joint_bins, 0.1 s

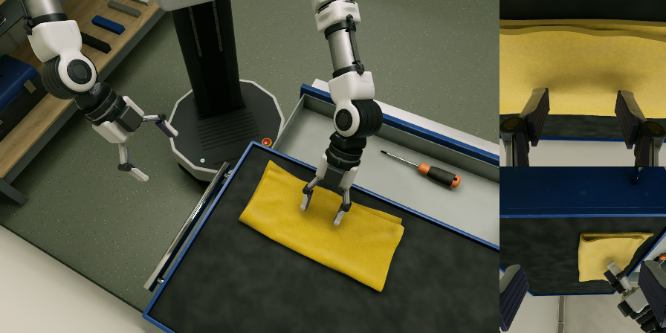R joints 142 8 95 40 -33 -85, 660 -211 1116, 37 41 -83, -74 67 0, 96. L joints 106 -8 41 33 -41 -57, 820 79 994, 40 -38 -84, 70 71 1, 61. Torso joints 700. Camera 1087 -117 1766, -47 9 -88, 28 96 -5

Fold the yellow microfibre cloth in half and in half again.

128 128 128 128 128 128 255 127 128 127 128 129 128 163 128
